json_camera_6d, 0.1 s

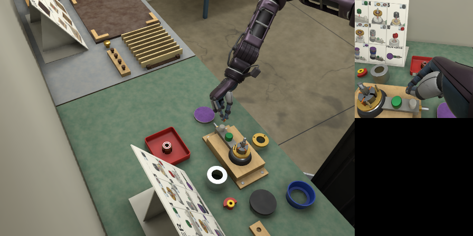R 146 -5 942, 18 94 30, -97 22 -12, 0, tips 13 33 105, 14 45 106, 5 37 56, -8 34 50, -18 34 45. Base. Camera 861, 0 -63 -78
{"arm": {"position": [0.146, -0.005, 0.942], "rotation": [0.173, 0.267, -0.948, -0.969, 0.217, -0.115], "gripper": 0.000, "thumb": [0.013, 0.033, 0.105], "index": [0.014, 0.045, 0.106], "middle": [0.005, 0.037, 0.056], "ring": [-0.008, 0.034, 0.050], "little": [-0.018, 0.034, 0.045]}, "base": [0.000, 0.000, 0.000]}

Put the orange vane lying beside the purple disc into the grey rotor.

{"arm": {"position": [0.164, 0.010, 0.926], "rotation": [0.229, 0.125, -0.965, -0.951, 0.238, -0.195], "gripper": 0.000, "thumb": [0.013, 0.040, 0.102], "index": [0.015, 0.037, 0.104], "middle": [0.005, 0.037, 0.056], "ring": [-0.008, 0.034, 0.051], "little": [-0.017, 0.034, 0.046]}, "base": [0.000, 0.000, 0.000]}
